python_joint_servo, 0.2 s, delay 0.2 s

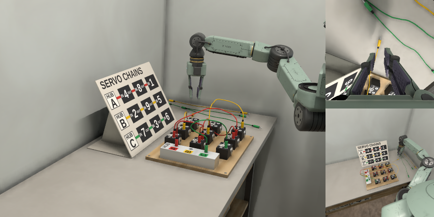R joints 64 113 -91 74 -67 96 75, 759 -243 112, 0 0 -100, -90 -44 0, 22. Torso joints 600. Base. Camera 175 1448 604, 38 -87 -30, -91 -41 3
arm.servo_j([1.116, 1.977, -1.583, 1.295, -1.172, 1.671, 1.311])
arm.gripper.move(0.022)
torso.move(0.600)
base.move(0.000, 0.000, 0.000)

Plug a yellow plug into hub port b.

arm.servo_j([1.121, 1.950, -1.623, 1.317, -1.185, 1.622, 1.446])
